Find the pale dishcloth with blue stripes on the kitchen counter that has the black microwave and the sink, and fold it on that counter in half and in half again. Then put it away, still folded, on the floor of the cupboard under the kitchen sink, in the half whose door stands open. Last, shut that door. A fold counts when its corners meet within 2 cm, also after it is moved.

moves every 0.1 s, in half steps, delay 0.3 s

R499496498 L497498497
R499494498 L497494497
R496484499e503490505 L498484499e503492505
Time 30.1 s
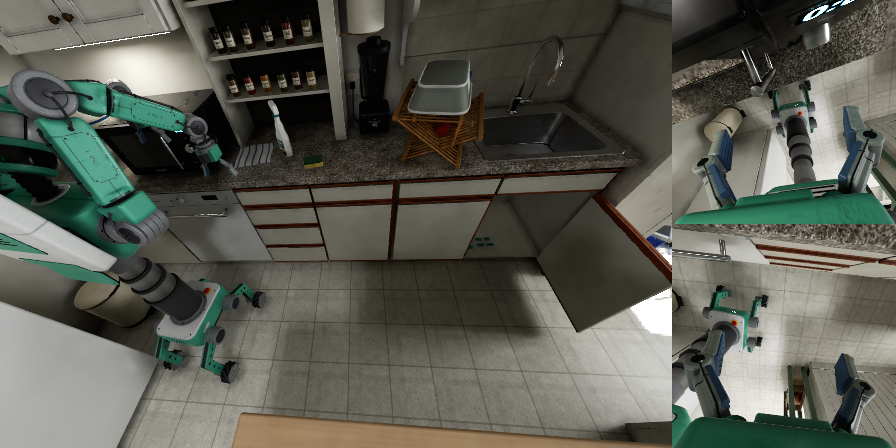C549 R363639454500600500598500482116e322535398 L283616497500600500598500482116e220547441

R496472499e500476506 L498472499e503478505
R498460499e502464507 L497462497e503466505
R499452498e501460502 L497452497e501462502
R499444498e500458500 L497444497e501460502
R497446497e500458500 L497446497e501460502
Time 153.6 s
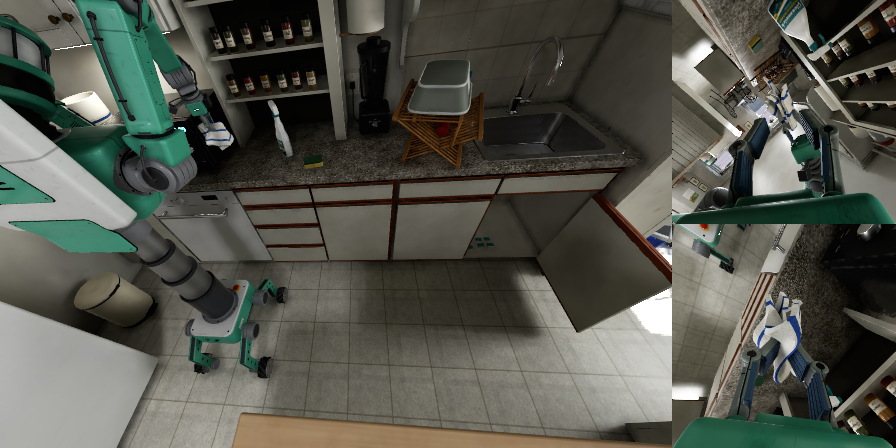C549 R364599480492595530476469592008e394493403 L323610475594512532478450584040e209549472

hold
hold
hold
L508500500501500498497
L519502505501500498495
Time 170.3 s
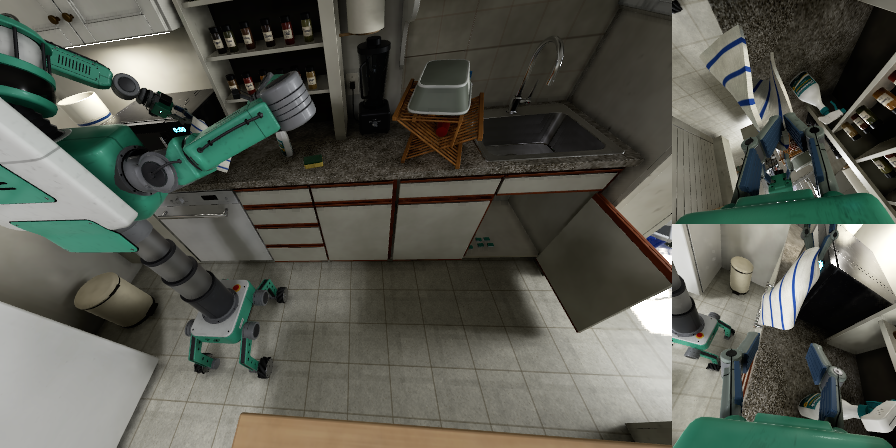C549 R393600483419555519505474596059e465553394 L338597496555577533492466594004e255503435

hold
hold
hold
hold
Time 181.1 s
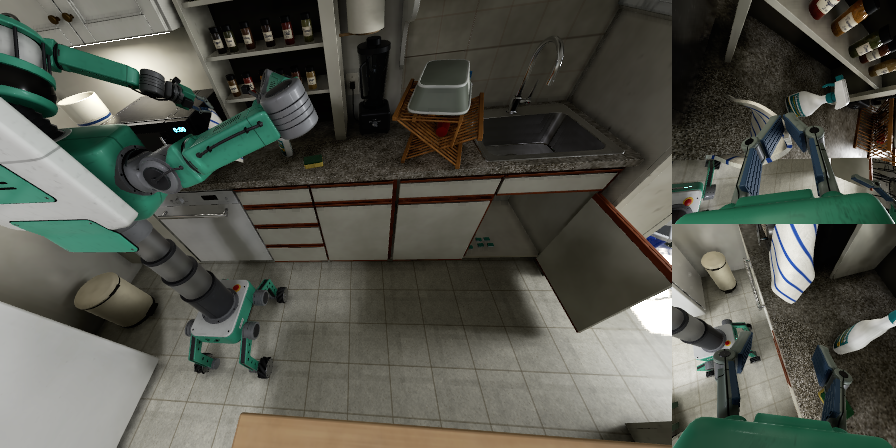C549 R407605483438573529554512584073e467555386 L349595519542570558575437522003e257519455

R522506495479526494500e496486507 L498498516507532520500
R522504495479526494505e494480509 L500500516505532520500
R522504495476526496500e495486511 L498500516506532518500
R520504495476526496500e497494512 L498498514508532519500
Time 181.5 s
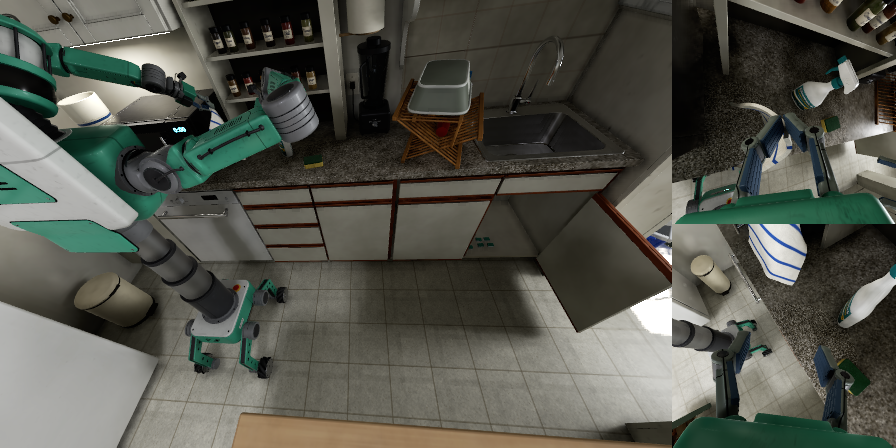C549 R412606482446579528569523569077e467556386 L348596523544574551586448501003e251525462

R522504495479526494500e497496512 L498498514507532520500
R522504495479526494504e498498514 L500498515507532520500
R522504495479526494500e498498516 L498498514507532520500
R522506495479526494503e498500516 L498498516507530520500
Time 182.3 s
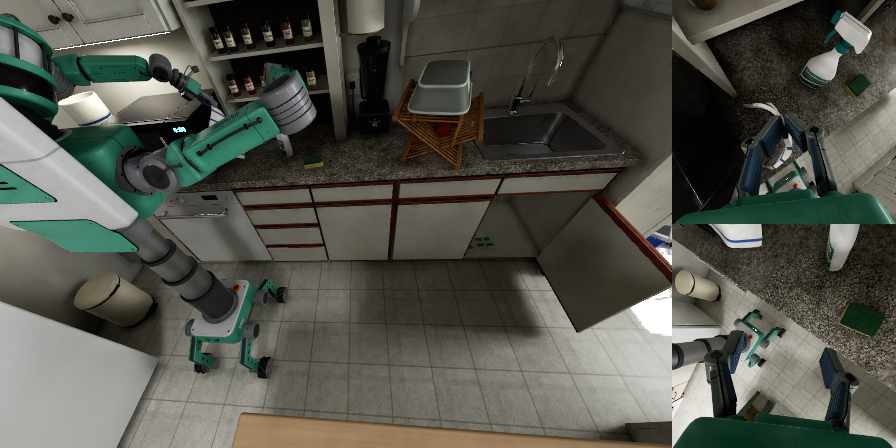C549 R422610482460590520589533530088e466553390 L349597531542583538588474460003e251540471

R505500495492508498500e499504510 L497496497502500501500
hold
hold
hold
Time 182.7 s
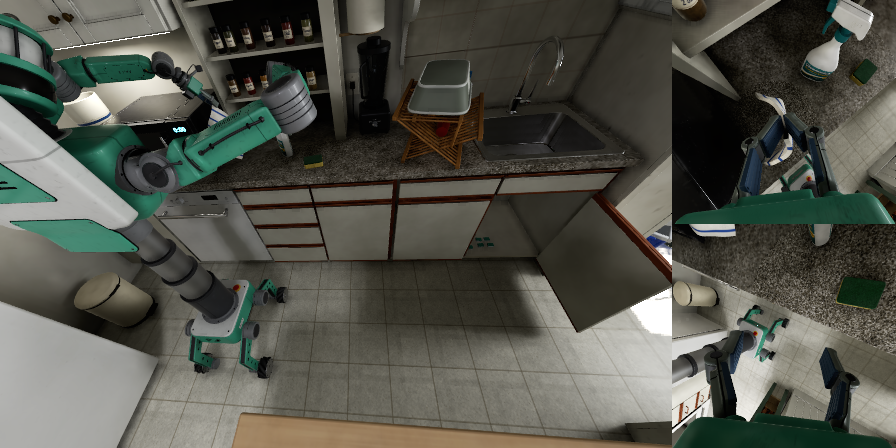C549 R427611481466593512594534508089e466554392 L349597532539585535584482450003e253542472

hold
hold
R497496497
hold
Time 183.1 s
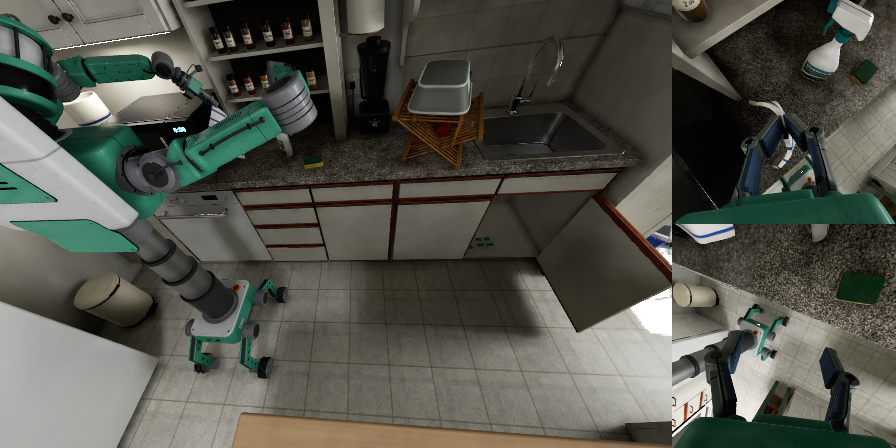C549 R427612481466593511594533507089e466554392 L349597533539585535584482449003e253542472

hold
R497496497
hold
hold
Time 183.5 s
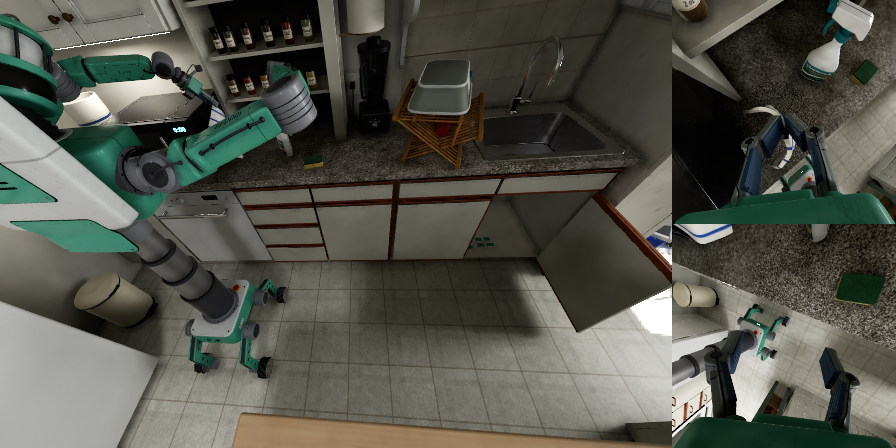C549 R427612481466593511594533507089e466554392 L349597533539585535584482450003e253542472

hold
hold
hold
hold
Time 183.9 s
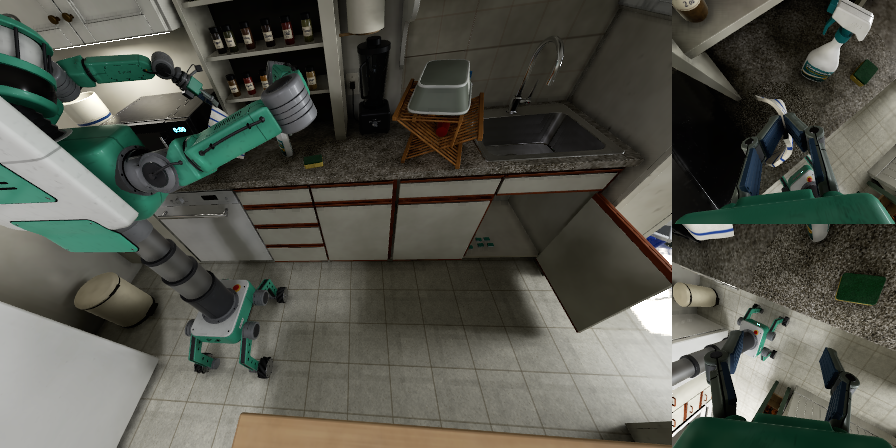C549 R427612481466593511594533507089e466554392 L349597533539585535584482450003e253542472

L497496497500502500500
hold
L497498497
hold
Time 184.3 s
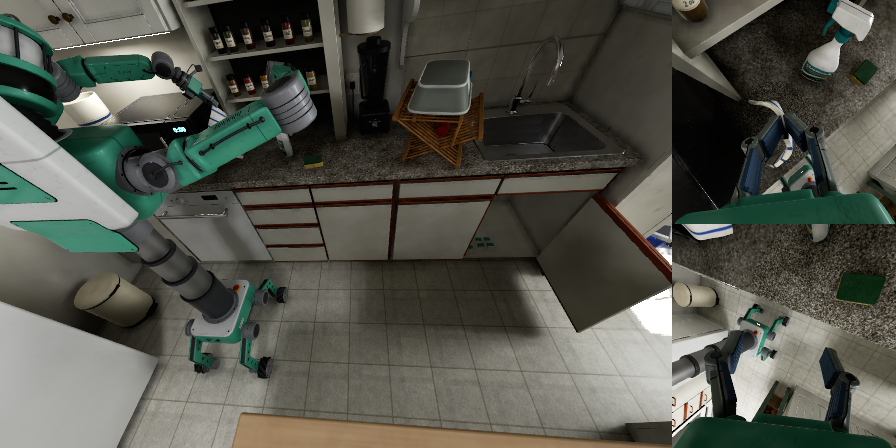C549 R427612481466593511594533507089e466554392 L349597533539585535584482450003e253542472

hold
hold
hold
hold
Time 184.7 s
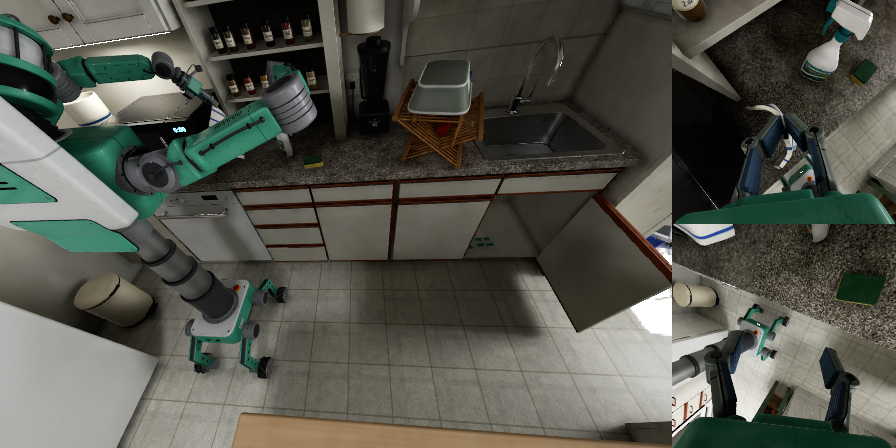C549 R427612481466593511594533507089e466554392 L349597533540585535584482449003e253542472

hold
hold
hold
hold
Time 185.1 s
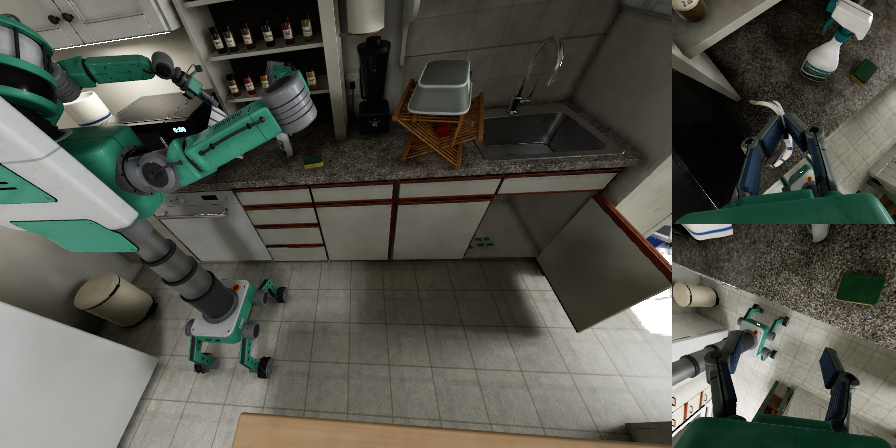C549 R427612481466593511594533507089e466554392 L349597533540585535584482449003e253542472

hold
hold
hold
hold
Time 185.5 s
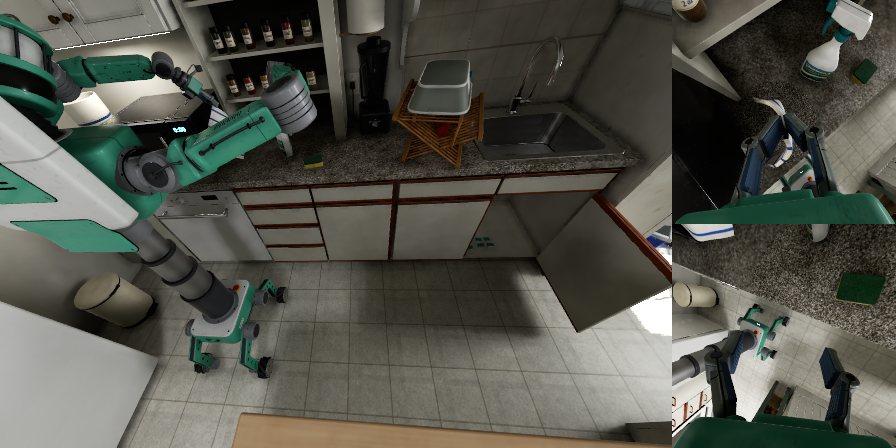C549 R427612481466593511594533507089e466554392 L349597533540585535584482449003e253542472

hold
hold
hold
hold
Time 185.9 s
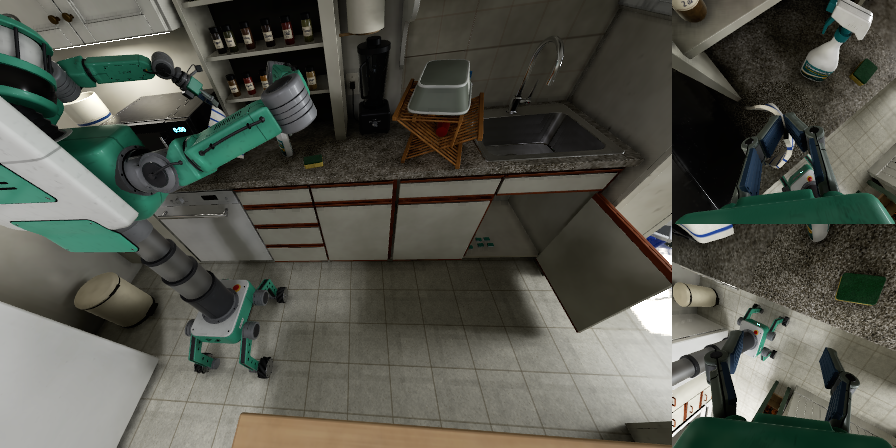C549 R427612481466593511594533507089e466554392 L349597533540585535584482449003e253542472

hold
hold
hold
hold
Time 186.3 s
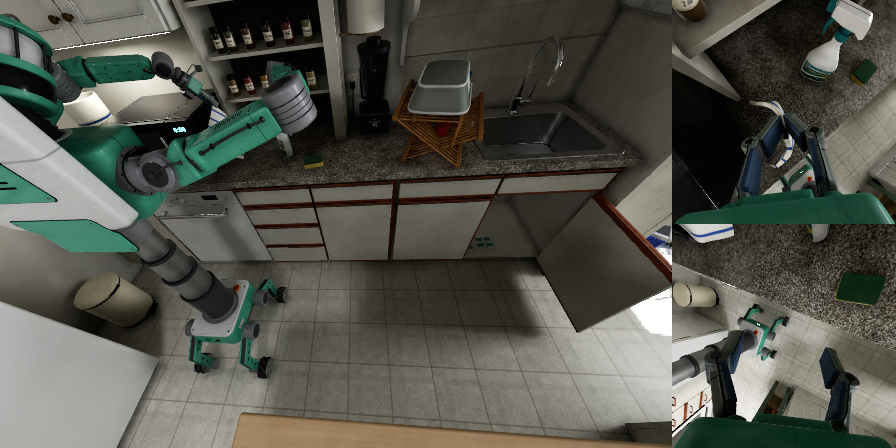C549 R427612481466593511594533507089e466554392 L349597533540585535584482449003e253542472

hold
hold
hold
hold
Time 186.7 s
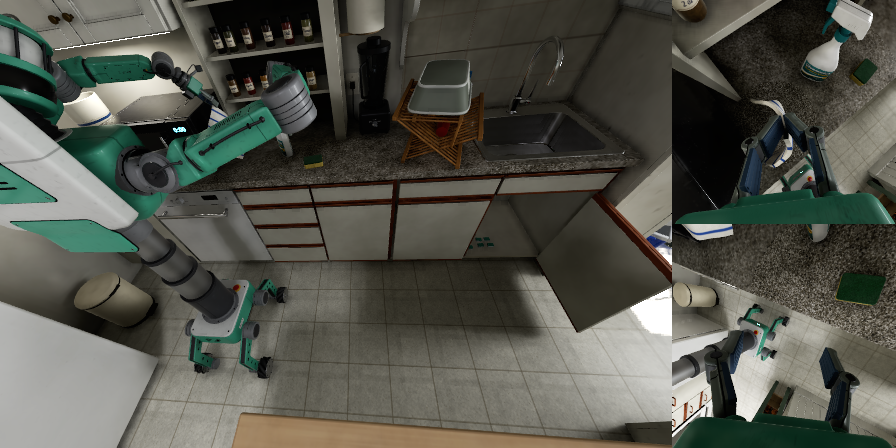C549 R427612481466593511594533507089e466554392 L349597533540585535584482449003e253542472

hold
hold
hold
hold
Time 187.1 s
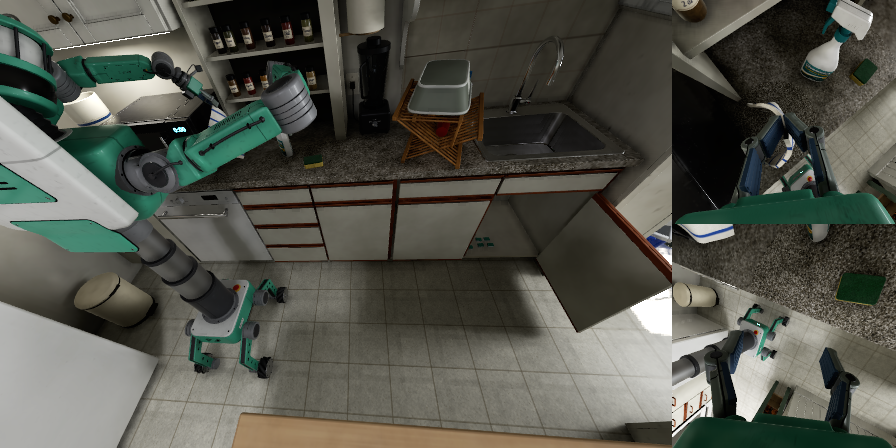C549 R427612481466593511594533507089e466554392 L349597533540585535584482449003e253542472

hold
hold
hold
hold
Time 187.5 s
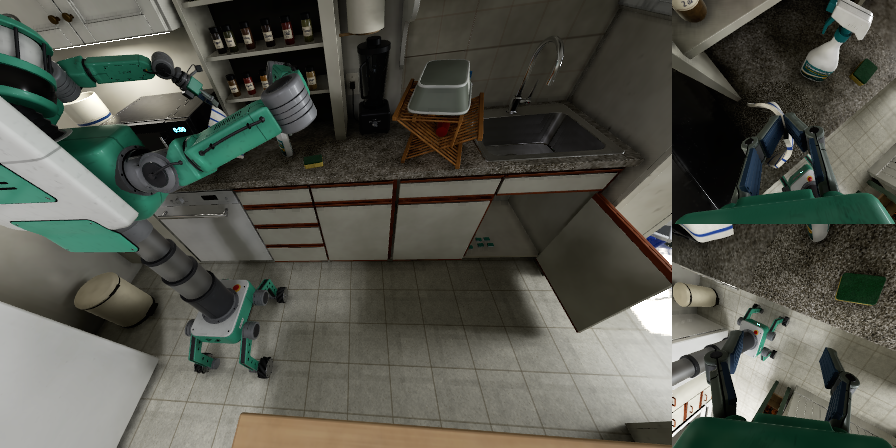C549 R427612481466593511594533507089e466554392 L349597533540585535584482449003e253542472

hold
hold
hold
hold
